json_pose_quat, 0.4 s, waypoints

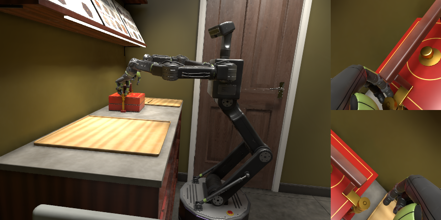R 666 -216 1032, 0 0 -100, 98 19 0, 22, tips 15 21 124, 16 73 125, 6 43 74, -10 40 66, -21 39 59. L 675 60 990, 0 0 -100, -94 35 0, 17, tips 15 -30 124, 24 -63 125, 5 -62 125, -10 -43 56, -22 -42 51. Base. Camera 289 1425 1196, 7 -97 -22, -100 -8 4
{"right": {"position": [0.666, -0.216, 1.032], "rotation": [0.001, -0.638, -0.770, 0.001], "gripper": 0.022, "thumb": [0.015, 0.021, 0.124], "index": [0.016, 0.073, 0.125], "middle": [0.006, 0.043, 0.074], "ring": [-0.010, 0.040, 0.066], "little": [-0.021, 0.039, 0.059]}, "left": {"position": [0.675, 0.060, 0.990], "rotation": [0.000, -0.568, 0.823, 0.002], "gripper": 0.017, "thumb": [0.015, -0.030, 0.124], "index": [0.024, -0.063, 0.125], "middle": [0.005, -0.062, 0.125], "ring": [-0.010, -0.043, 0.056], "little": [-0.022, -0.042, 0.051]}, "base": [0.000, 0.000, 0.000]}

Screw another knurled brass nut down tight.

{"right": {"middle": [0.006, 0.043, 0.075], "ring": [-0.010, 0.041, 0.065]}, "left": {"position": [0.675, 0.060, 0.991], "rotation": [0.000, -0.569, 0.822, 0.003], "gripper": 0.027, "thumb": [0.015, -0.025, 0.124], "index": [0.023, -0.069, 0.125], "middle": [0.005, -0.067, 0.125], "ring": [-0.011, -0.043, 0.056], "little": [-0.021, -0.042, 0.051]}}
